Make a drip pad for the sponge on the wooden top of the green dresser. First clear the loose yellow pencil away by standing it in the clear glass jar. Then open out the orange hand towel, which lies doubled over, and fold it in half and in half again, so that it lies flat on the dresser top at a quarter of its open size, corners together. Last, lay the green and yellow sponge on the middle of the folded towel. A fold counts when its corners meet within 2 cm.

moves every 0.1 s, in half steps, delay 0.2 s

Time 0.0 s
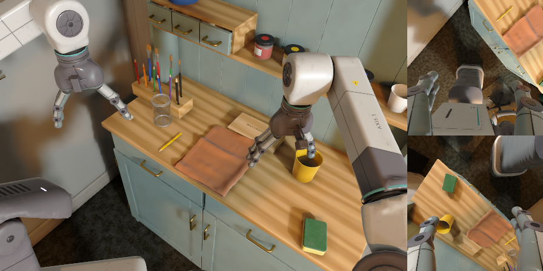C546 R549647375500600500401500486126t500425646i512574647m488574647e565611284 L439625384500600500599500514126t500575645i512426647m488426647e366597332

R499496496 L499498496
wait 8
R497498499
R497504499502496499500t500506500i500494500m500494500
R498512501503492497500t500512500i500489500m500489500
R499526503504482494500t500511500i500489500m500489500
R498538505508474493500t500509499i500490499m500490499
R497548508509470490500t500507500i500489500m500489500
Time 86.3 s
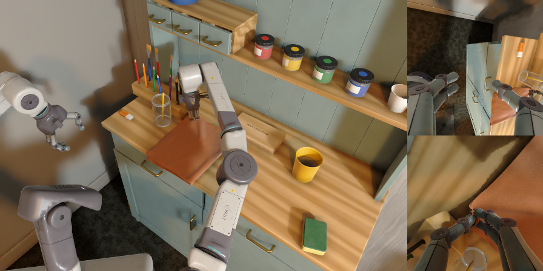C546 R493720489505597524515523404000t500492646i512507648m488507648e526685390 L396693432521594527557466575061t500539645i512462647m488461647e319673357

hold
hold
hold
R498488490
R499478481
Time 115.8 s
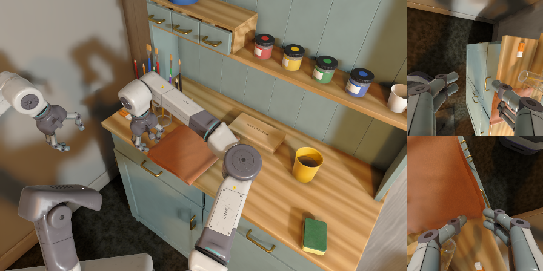C546 R456712443509599511416513447028t500477645i512522647m488522646e529673386 L395693432521594527557465575061t500539645i512462647m488461647e319674358

R494510490516490481500
R492512486520488475500
R490514485522488474500
R490516485521488472500
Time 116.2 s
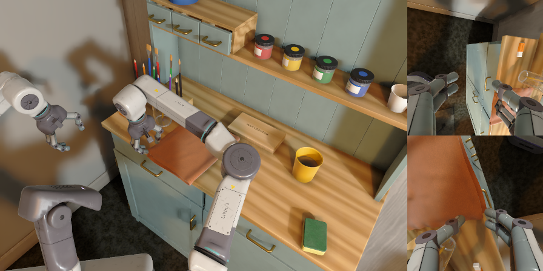C546 R456714441518596520421526445035t500473645i512525647m488525646e527671386 L395693432521594527557466575061t500539645i512462647m488461647e319674358

R492516486521488472500
R492516486521488472500
R492516486520488475500
R493518488518488475500
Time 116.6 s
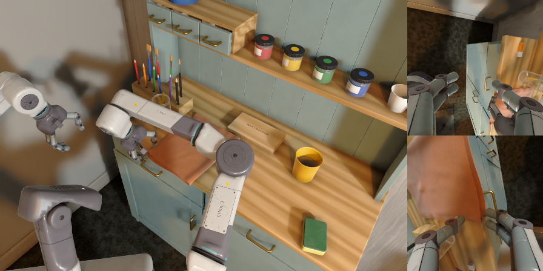C546 R454718439535586537434550444036t500473645i512526647m488526646e522667386 L395693432521594527557465575061t500539645i512462647m488461647e319674358

R500526494513492484500
R504532500507496491500
R511528506
R513514512502500499500
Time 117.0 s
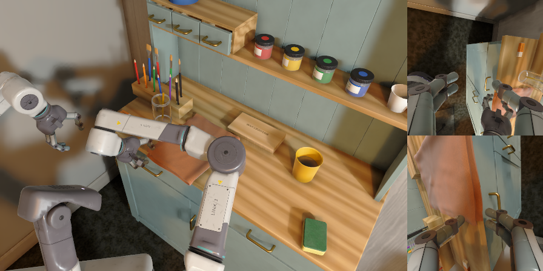C546 R453722438543576549446565446036t500473645i512526647m488526646e519666387 L395693432521594527557465575061t500539645i512462647m488461647e319674358

R516498513
R515488511
R512480508e503492497
R507478506
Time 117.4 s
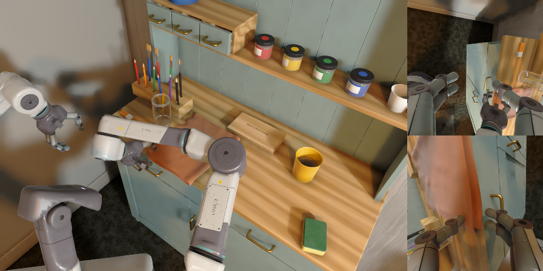C546 R456726440545574550448567447036t500473645i512526647m488526646e520668387 L395693432521594527557465575061t500539645i512462647m488461647e319674358

R504478505
R503486501
R502492499
hold
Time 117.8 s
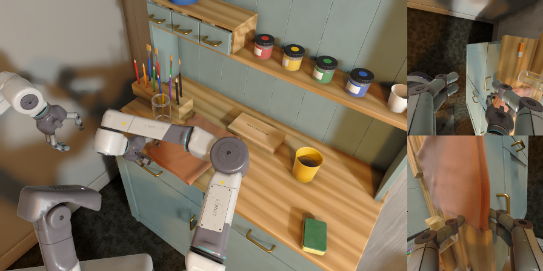C546 R457722442544574550448567447036t500473645i512526647m488526646e521666386 L395693432521594527557465575061t500539645i512462647m488461647e319673357

hold
R502492499
R504490500
R508490503
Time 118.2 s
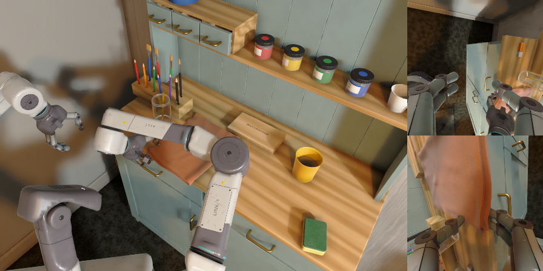C546 R457721442544574550448567447036t500473645i512526647m488526646e521666386 L395693432521594527557465575061t500539645i512462647m488461647e319673357

R509492507
R509494507
R509496505
hold
